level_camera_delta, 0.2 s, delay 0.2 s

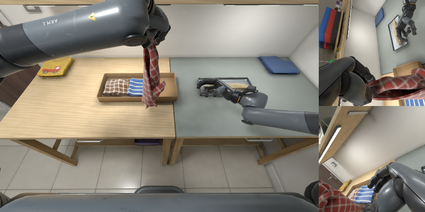R 195 467 428, -97 21 -8, -8 0 100, 36, tips 17 20 123, 26 73 124, 6 73 124, -13 40 67. L -32 239 426, -34 85 40, -80 -4 -59, 0, tips 17 -44 121, 25 -58 125, 6 -53 123, -14 -43 56. Base. Head 0 54. Camera 653, 0 81 58, 100 0 0

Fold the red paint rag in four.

R500500500500500500501t500500500i500500500m500500500r500500500 L500500500t504472484i498519491m500513492r500500500 B500500500
